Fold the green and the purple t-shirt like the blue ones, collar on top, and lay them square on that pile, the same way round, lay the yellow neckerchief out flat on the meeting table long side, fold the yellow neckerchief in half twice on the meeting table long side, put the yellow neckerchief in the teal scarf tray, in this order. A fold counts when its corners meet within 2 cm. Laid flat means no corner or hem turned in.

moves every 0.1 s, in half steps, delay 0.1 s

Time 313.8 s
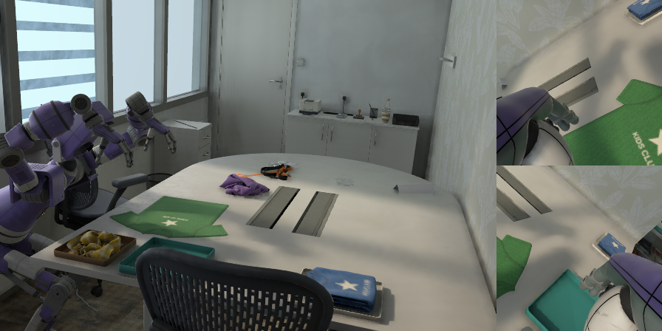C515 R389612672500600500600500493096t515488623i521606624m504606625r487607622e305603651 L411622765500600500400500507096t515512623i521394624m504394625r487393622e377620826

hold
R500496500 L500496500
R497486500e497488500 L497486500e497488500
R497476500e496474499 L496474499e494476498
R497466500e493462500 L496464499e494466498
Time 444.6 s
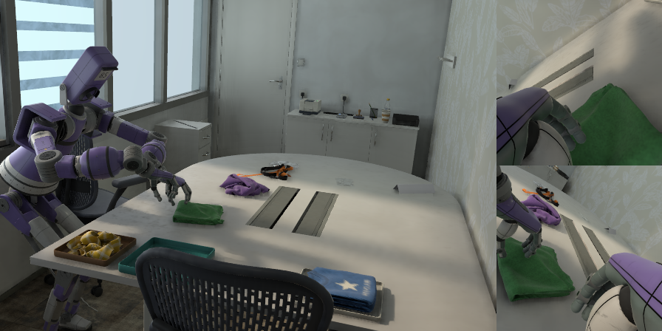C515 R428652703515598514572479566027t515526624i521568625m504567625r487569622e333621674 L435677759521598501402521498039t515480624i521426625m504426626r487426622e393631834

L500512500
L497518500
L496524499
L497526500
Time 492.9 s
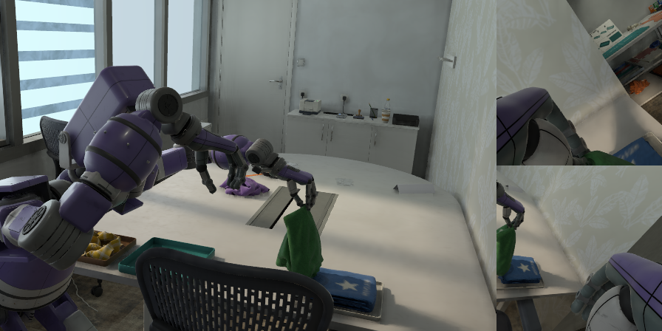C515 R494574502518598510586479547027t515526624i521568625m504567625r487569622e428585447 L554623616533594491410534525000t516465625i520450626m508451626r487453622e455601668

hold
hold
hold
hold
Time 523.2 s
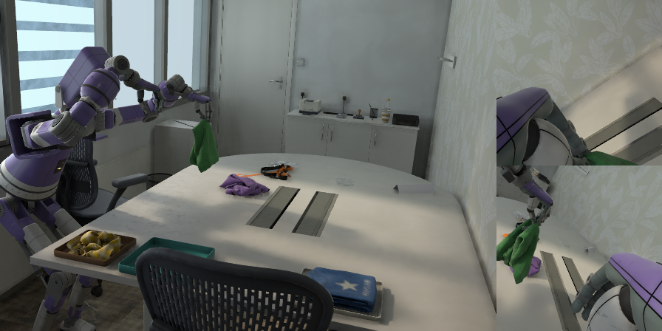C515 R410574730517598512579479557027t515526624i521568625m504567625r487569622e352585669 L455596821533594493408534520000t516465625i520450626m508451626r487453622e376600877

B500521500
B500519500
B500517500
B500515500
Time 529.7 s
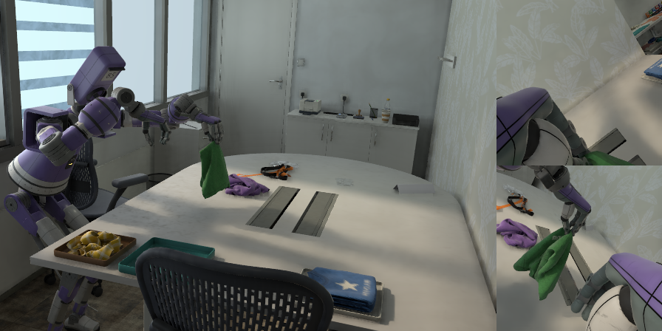C515 R417604718514599508585484551027t515526624i521568625m504567625r487569622e341604671 L471612771535593486413537534000t516465625i520450626m508451626r487453622e407604853

R500546473 L523534440
R500548473499502502500e472514488 L519536445
R500548473 L517538451e505510455
R500544473499502502500 L514538463e502508470
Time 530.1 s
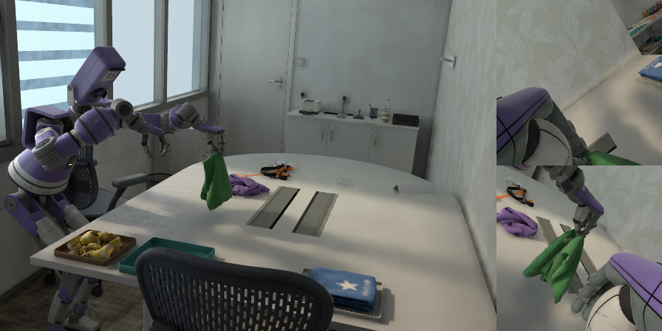C515 R417613713513599507585485550027t515526624i521568625m504567625r487569622e335608668 L475618759534593486413537534000t516465625i520450626m508451626r487453622e409607841

R500540476 L507536476500500500500
R502536480499502502500 L498538489502500501500
R503530478499502502500 L491534499502500504500
R505532476499502502500 L477536505501500506500
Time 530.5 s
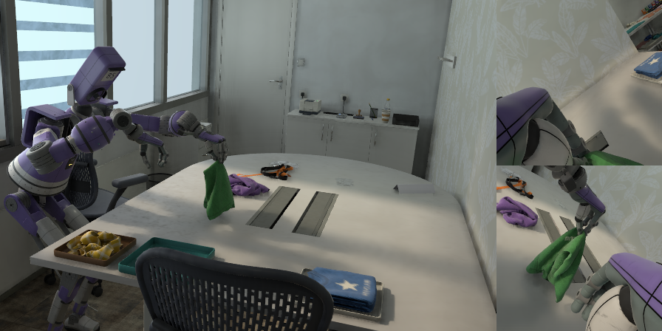C515 R418622707512599507586486549027t515526624i521568625m504567625r487569622e331611667 L477627753534593487413536534000t516465625i520450626m508451626r487453622e410610836

R506530477499502502500 L466536510503500507500
R505530479 L454538514503500507500
R507528480499500502500 L447540516503500507500
R507524483499502502500 L441540517504500508500
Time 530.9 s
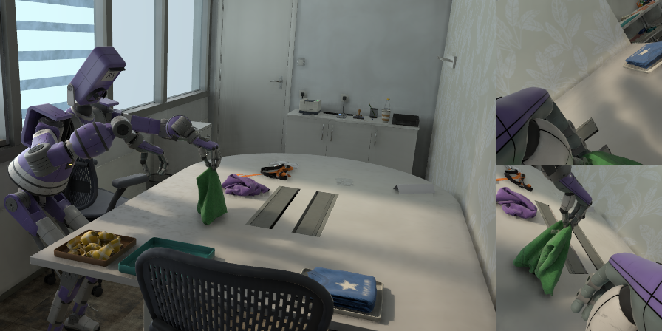C515 R419629702510599506587488548027t515526624i521568625m504567625r487569622e329613667 L468636756530595489412532534000t516465625i520450625m508451626r487453622e409614840

R508522486499502502500 L440542516503500510500e494514525
R505520489 L446540513501500508500
R505520493499500502500 L454540514503500507500
R504518498 L459540510504500508500
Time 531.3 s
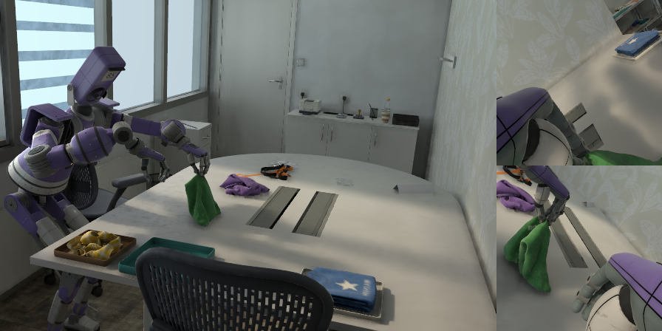C515 R420634699509599505587489548027t515526624i521568625m504567625r487569622e329615667 L457644759525596490410527535000t516465625i520450625m508451626r487453622e407619846

R504516501499500502500 L459544510504500508500
R504514501 L459544510503500507500
R504512501 L460542511503502507500
R504512498 L459544513503500507500e492516514
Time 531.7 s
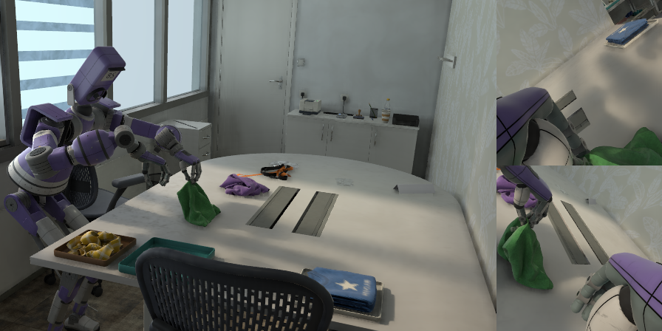C515 R421638699508600505587491548027t515526624i521568625m504567625r487569622e329616667 L447654762520598492409521535000t516465625i520450625m508451626r487453622e406624849

R504512498499500502500 L459548513503500507500e492516514
R506512499 L459546510503500507500
R506512499 L458546512503500507500
R506512499 L460544511503500507500
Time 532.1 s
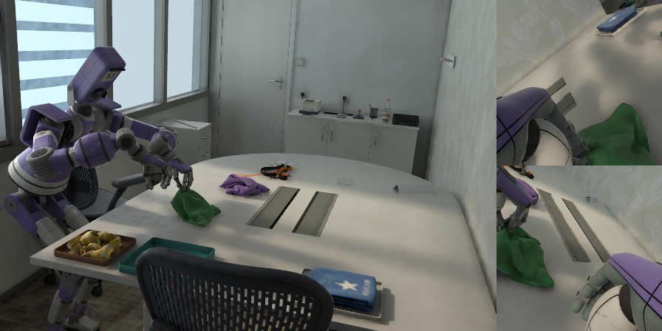C515 R422640699507600504587491548027t515526624i521568625m504567625r487569622e330617667 L437664765515599494408516536000t516465625i520450625m508451626r487453622e404628852

R507514497 L459546510
R507514497 L459544513502500504500
R506516499 L458544514503500507500
R506516499 L459542513503500507500e489516512
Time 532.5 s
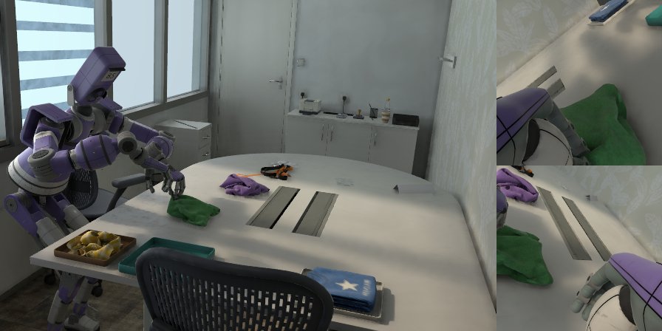C515 R423643698508600504587491548027t515526624i521568625m504567625r487569622e331618668 L428674768512599496407512536000t516465625i520450625m508451626r487453622e401634854

R506516499 L459540510e490514507
R506512499 L467534509502500504500
R506510499 L475526507
R504506498 L487516505
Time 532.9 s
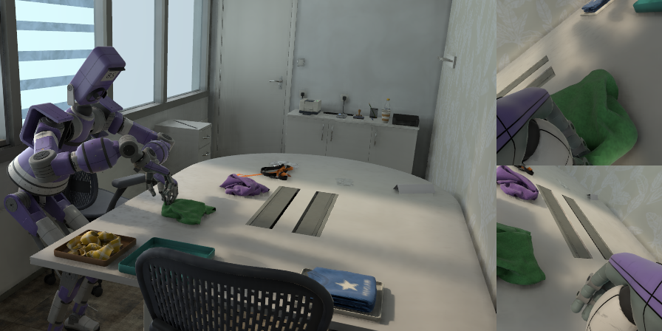C515 R425646698507600504587491548027t515526624i521568625m504567625r487569622e331619668 L420682770509600497407509536000t516465625i520450625m508451626r487453622e398637856

hold
hold
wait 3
Lt502469487i499516493r500499500
Lt501482493i500505497m497501497r500492501
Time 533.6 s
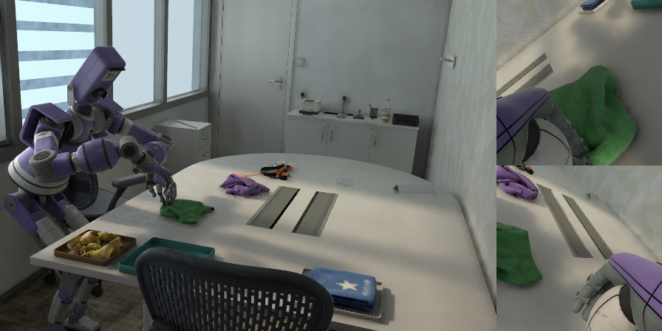C515 R425647698508600504587491548027t515526624i521568625m504567625r487569622e331620669 L419684770508600497407509536000t516465625i520450625m508451626r487453622e398638857

Lt499501498i500488501m496488499r499482502
Lt498510499i500483500m498484500r500481500
Lt499514500i500483499m498483500
Lt499510501i499490499m499491500
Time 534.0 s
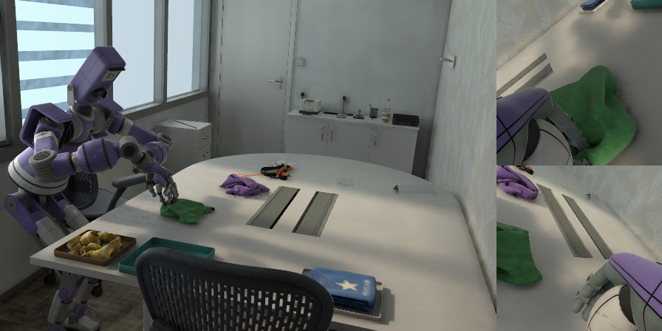C515 R425647698508600504587491548027t515526624i521568625m504567625r487569622e331620669 L419684770508600497407509536005t516463624i521443626m505443625r487440623e398638857

Li499497500
hold
Lt500499500i500501500
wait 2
R511506513499506502500t500499500i500501500m500501500 L502474501499502502500
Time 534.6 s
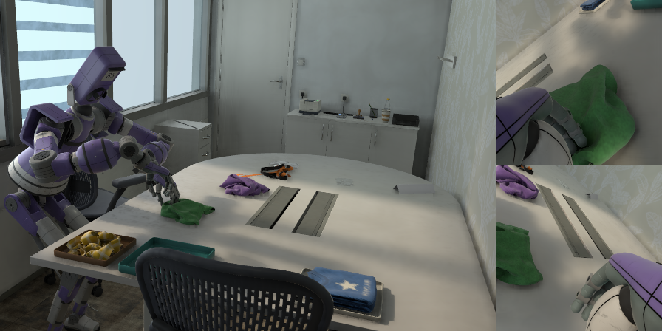C515 R425647698508600504587491548027t515526624i521568625m504567625r487569622e331620669 L419684770508600497407509536029t515475625i521431625m504431625r487431622e398638857

R524514525498514503500 L504448505500502503500
R533522536498522503500 L509436509502502504500
R539528542498526503500 L516440509504502505500
R540528548499528504500 L528464515504504505500
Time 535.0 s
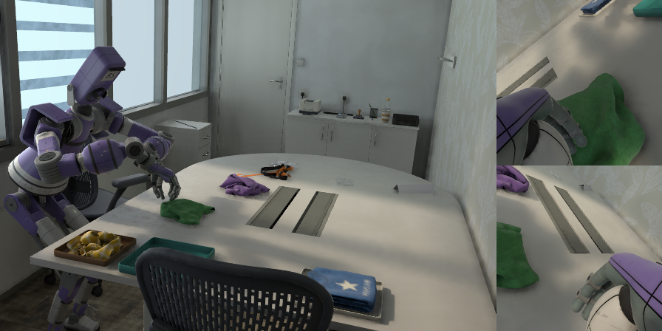C515 R428649701506600503591493541029t515525624i521569625m504568625r487569622e336621671 L420676771507600497407507537028t515475625i521431625m504431625r487431622e399634858

R537528548499528504500e545508527 L545488522501504506500e500474527
R537530551498526503500e545508530 L568498529499504504500e498474530
R536530550498524503500 L586502531500506503500
R535534551500526503500 L597500529502506504500
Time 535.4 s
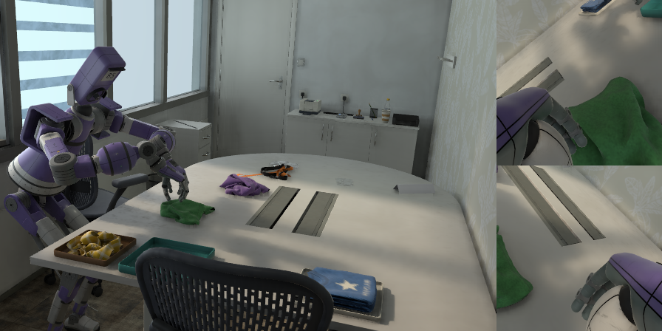C515 R438656713503600501598497519029t515525624i521569625m504568625r487569622e346623677 L430670776503600499408503540028t515475625i521431625m504431625r487431622e400628862

R533536553500526503500 L599500523502504504500
R533540553499526502500 L590502512502504501500
R533542553499524502500 L578506504500506500500
R531548554499522502500 L567518496e511498474
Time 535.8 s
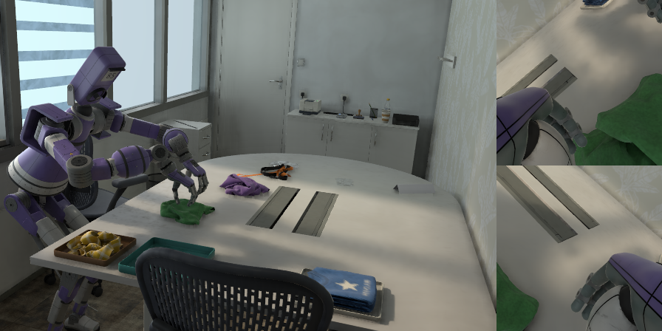C515 R446664724500600500600500499029t515525624i521569625m504568625r487569622e357627686 L451670781500600501410499544028t515475625i521431625m504431625r487431622e401625862

R530552551498522499500 L557532492498504499500e509504470
R524546542498518499500 L545532488
R518536530500512500500 L532528489501502498500
R510520514501508498500 L515516493501502498500
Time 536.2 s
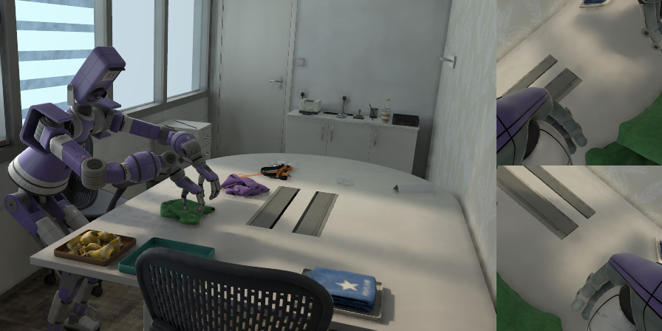C515 R452674734499600500599501485029t515525624i521569625m504568625r487569622e364632698 L463675779499600500412499547028t515475625i521431625m504431625r487431622e403626855

hold
R499500502
hold
hold
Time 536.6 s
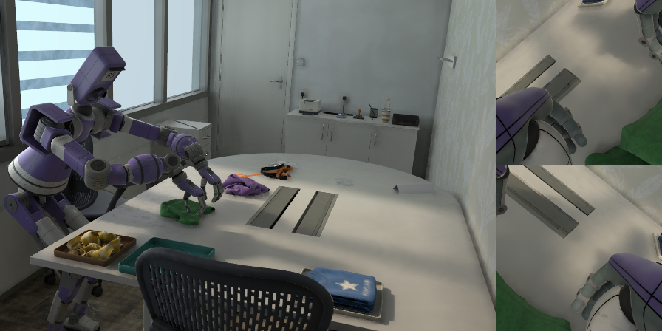C515 R453677737500600500598500480029t515525624i521569625m504568625r487569622e366634701 L466677778500600500412500548028t515475625i521431625m504431625r487431622e404627853

R503506500
R506512499
R508518499500502500500
R508522499500504500500
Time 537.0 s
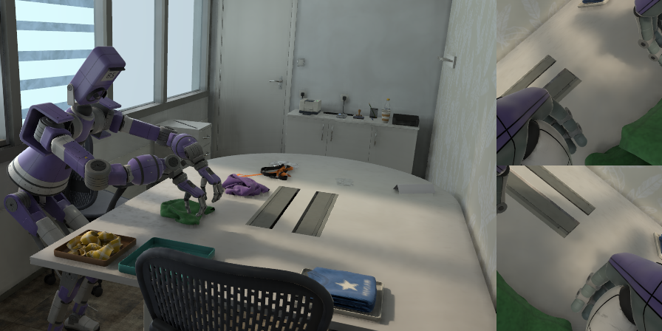C515 R454679737500600500598500480029t515525624i521569625m504568625r487569622e366634701 L466677778500600500412500547028t515475625i521431625m504431625r487431622e404627853

R507524500500504500500
R506524499
R503526500498502499500
R500524500e500504503
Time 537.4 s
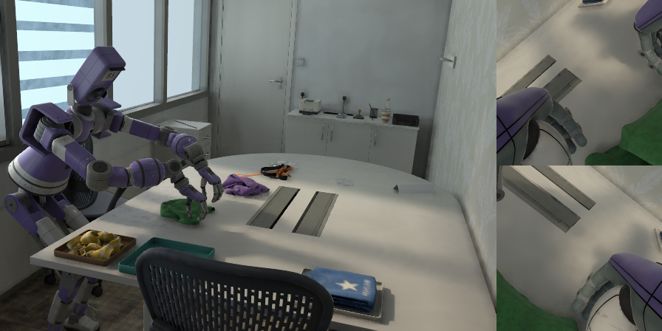C515 R456684737500600500597500478029t515525624i521569625m504568625r487569622e366636704 L466677778500600500412500547028t515475625i521431625m504431625r487431622e404627853

R500520500
R500514497
hold
R500502500
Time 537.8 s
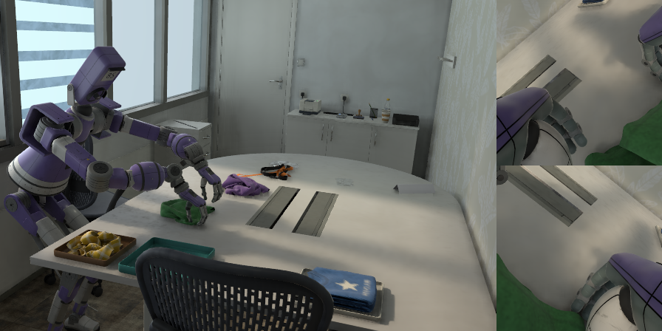C515 R456688737500600500597500477029t515525624i521569625m504568625r487569622e366637704 L466677778500600500412500547028t515475625i521431625m504431625r487431622e404627853

R500502500
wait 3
Rt500505500i500495500m500495500r500494500
hold
Rt500505500i500495500m500494500r500494500
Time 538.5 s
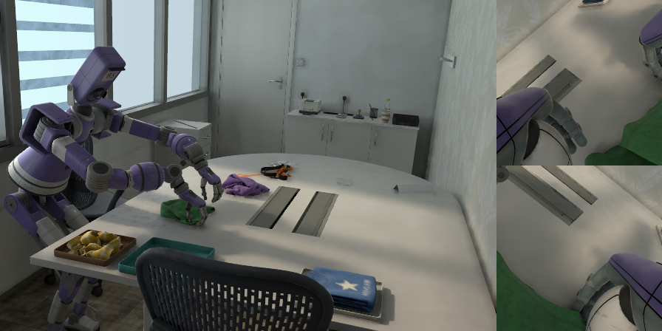C515 R455688737500600500597500477027t515526624i521568625m504567626r487567622e366637704 L466677778500600500412500547028t515475625i521431625m504431625r487431622e404627853

Rt500504500i500495500m500494500r500494500
Rt500504500i500495500m500494500r500494500
Rt500504500i500494500m500494500r500494499
Rt500505500i500494500m500494500r500494499
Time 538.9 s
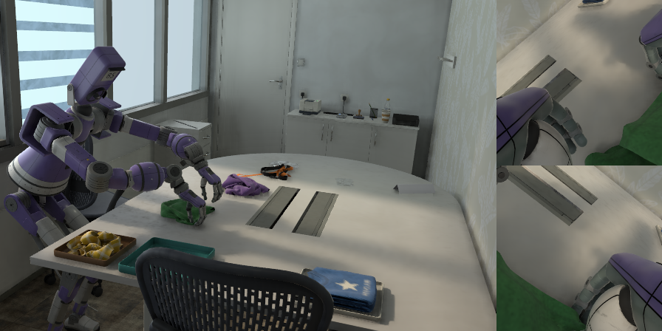C515 R455688737500600500597500477012t515532624i521560626m504558626r487558622e366637704 L466677778500600500412500547028t515475625i521431625m504431625r487431622e404627853

Rt500505500i500494500m500494500r500494500
Rt500505500i500494500m500494500r501495500
Rt500506499i500493499m500494499r501495500
Rt500507499i500492498m500494499r500496500
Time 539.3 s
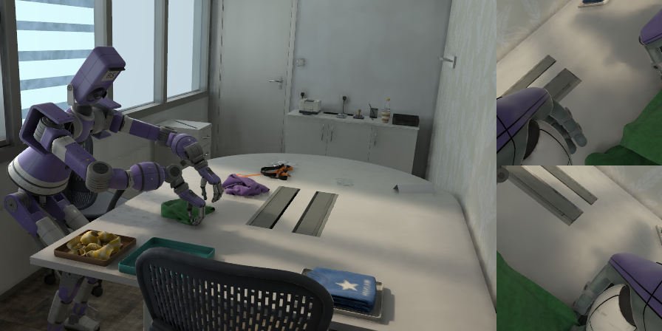C515 R455688737500600500597500477002t515535625i521554626m504551626r488551622e366637704 L466677778500600500412500547028t515475625i521431625m504431625r487431622e404627853

Rt501504499i500496499m500498499
Rt501513496i499492497m501496498
R501500498t502522492i498487495m501493496
R501490496t503527489i498485493m501491495
R500476493500498500500
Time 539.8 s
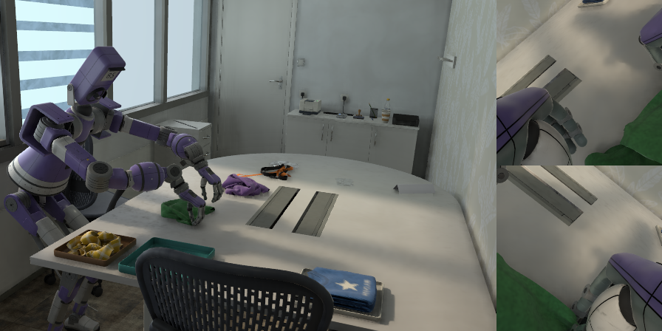C515 R456688737500600500597500477000t514536625i522551626m504550626r487547622e366637704 L466677778500600500412500547028t515475625i521431625m504431625r487431622e404627853

R501466488500496500500i496486494
R499466484500494500500i493489495
R499474480500494500500
R498480474502494501500i495487494
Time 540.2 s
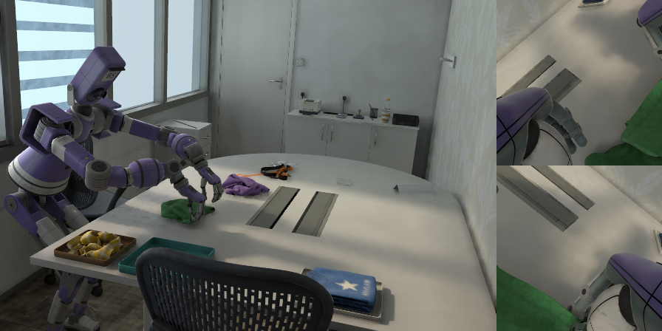C515 R455682734500600499598500479000t513539624i524549625m503550626r487547622e365635701 L466677778500600500412500547028t515475625i521431625m504431625r487431622e404627853

R498486472502492501500m502489495
R498490469500492500500
R497490463500492500500
R497490459500492500500m501488494
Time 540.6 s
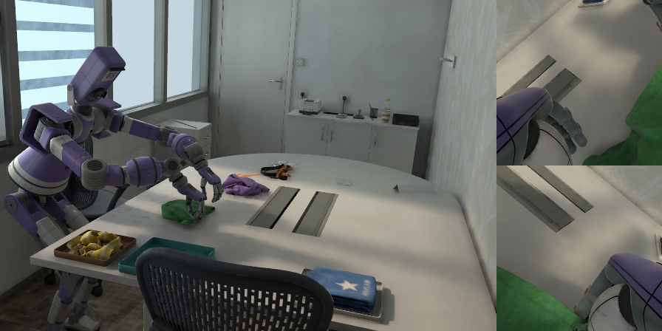C515 R455679728500600500599500485000t510539624i519550626m504552627r487547622e363633697 L466677778500600500412500547028t515475625i521431625m504431625r487431622e404627853

R496494453500492500500
R496496450500494500500
R494498459500496500500e486488478
R495498472500496500500
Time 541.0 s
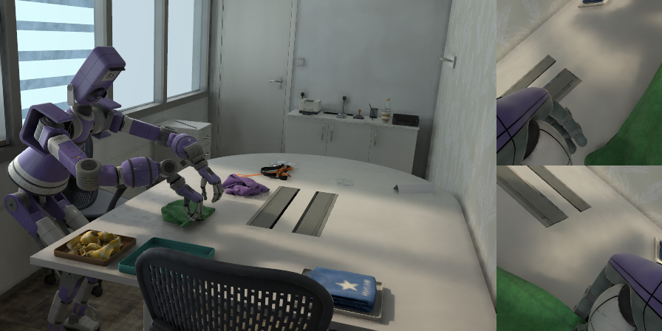C515 R454677718500600500600500490000t510539624i519551626m503552627r487547622e360632692 L466677778500600500412500547028t515475625i521431625m504431625r487431622e404627854

R498498486
hold
hold
R500500500
hold
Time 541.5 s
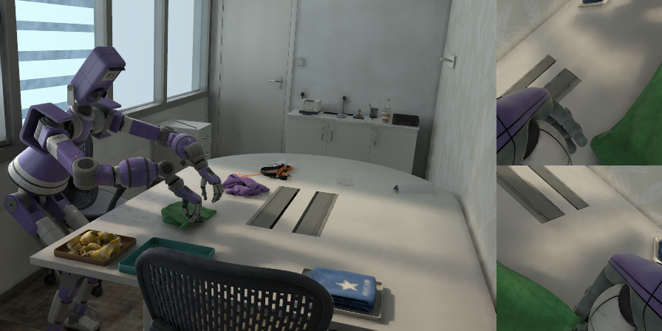C515 R453677714500600500600500492000t510539624i519551626m503552627r487547622e359630690 L466677778500600500412500547028t515475625i521431625m504431625r487431622e404627853

L501500498
L505502489500498500500
L509502477500496500500
L512508469500496500500
L516514467500494500500
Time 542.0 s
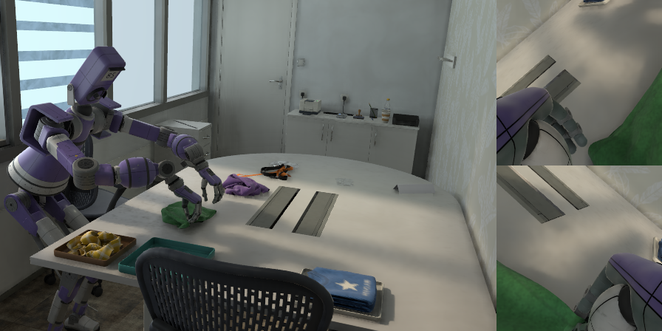C515 R453677714500600500600500492000t510539624i519551626m503552627r487547622e359630690 L467678776500600500411499546028t515475625i521431625m504431625r487431622e404627851

L514518470500492500500
L508520479501492498500
L505526489
L502532497
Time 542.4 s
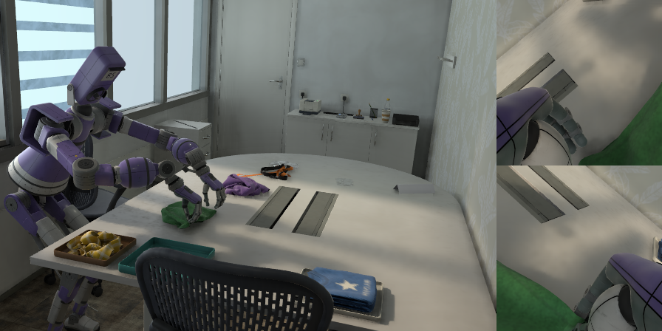C515 R453677714500600500600500492000t510539624i519551626m503552627r487547622e359630690 L469682769500600501409499541028t515475625i521431625m504431625r487431622e405629842

L502532501498500499500
L500526500
L498516499
hold
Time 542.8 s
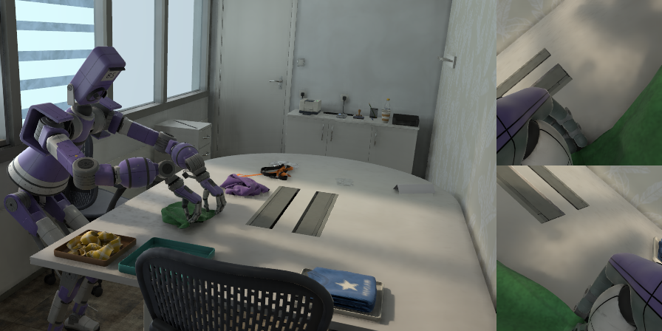C515 R453677714500600500600500492000t510539624i519551626m503552627r487547622e359630690 L470688769500600500409500541028t515475625i521431625m504431625r487431622e404632841

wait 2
Lt501495500i500504500m500505500r500506500
hold
Lt500495500i500504500m500505500r500506499
Lt500495500i500504500m500505500r500506499
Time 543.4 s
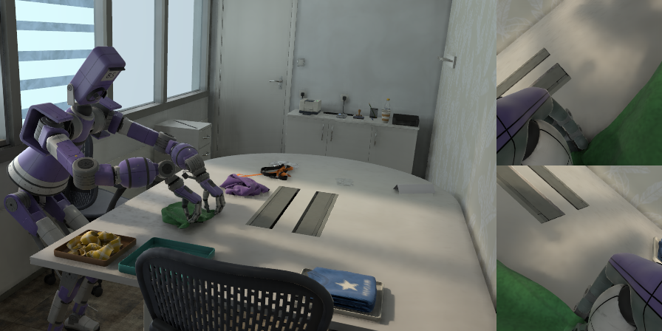C515 R453677714500600500600500492000t510539624i519551626m503552627r487547622e359630690 L469688769500600500409500541022t515471625i521434625m504435625r487436622e404632841

Lt500495500i500504500m500505500r500506500
Lt500495500i500505500m500506500
Lt500495500i500505500m500506500r500505500
Lt500495500i500505500m500506500r500506500
